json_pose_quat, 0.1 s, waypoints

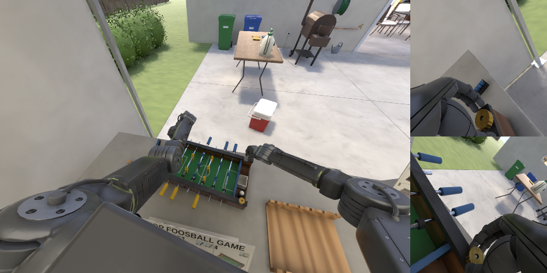R 604 -44 99, -1 0 -100, 93 38 0, 18, tips 12 22 104, 20 51 105, 5 54 105, -8 36 47, -18 36 43. L 589 403 103, 0 0 -100, 15 -99 0, 38, tips 13 -14 105, 20 -64 105, 5 -65 105, -8 -34 56, -18 -33 50. Base. Camera 129 30 747, 62 24 -75, 36 -93 0
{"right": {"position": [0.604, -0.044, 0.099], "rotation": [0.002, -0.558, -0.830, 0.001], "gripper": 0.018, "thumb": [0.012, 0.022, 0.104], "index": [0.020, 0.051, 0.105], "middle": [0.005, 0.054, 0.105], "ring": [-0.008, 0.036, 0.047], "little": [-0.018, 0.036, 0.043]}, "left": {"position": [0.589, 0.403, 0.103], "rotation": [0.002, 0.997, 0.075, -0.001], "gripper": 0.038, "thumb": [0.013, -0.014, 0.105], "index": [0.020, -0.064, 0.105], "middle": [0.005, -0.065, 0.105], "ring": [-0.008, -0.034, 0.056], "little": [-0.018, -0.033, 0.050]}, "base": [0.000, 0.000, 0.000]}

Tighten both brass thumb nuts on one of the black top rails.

{"right": {"position": [0.604, -0.045, 0.100], "rotation": [0.002, -0.552, -0.834, 0.001], "gripper": 0.004, "thumb": [0.013, 0.036, 0.100], "index": [0.018, 0.042, 0.102], "middle": [0.004, 0.046, 0.102], "ring": [-0.009, 0.035, 0.048], "little": [-0.018, 0.035, 0.043]}, "left": {"position": [0.590, 0.403, 0.103], "rotation": [-0.002, 0.997, 0.071, -0.001], "gripper": 0.027, "thumb": [0.012, -0.020, 0.105], "index": [0.020, -0.059, 0.105], "middle": [0.005, -0.060, 0.105], "ring": [-0.009, -0.034, 0.055]}}
